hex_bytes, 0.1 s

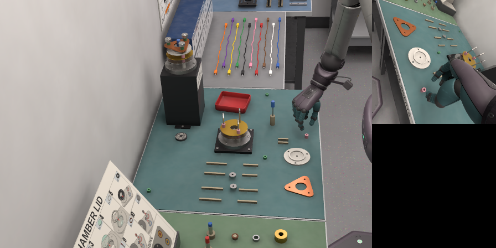R 326 1121 1450, 0 100 -1, -84 0 -54, 16, tips 15 25 124, 15 69 126, 6 43 74, -10 40 66, -21 40 59. Base. Camera 1180, -5 60 80, 100 8 0

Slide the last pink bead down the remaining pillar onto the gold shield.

7FC7FD825800800800D61800800800800800800800800800800800800800800800800800800
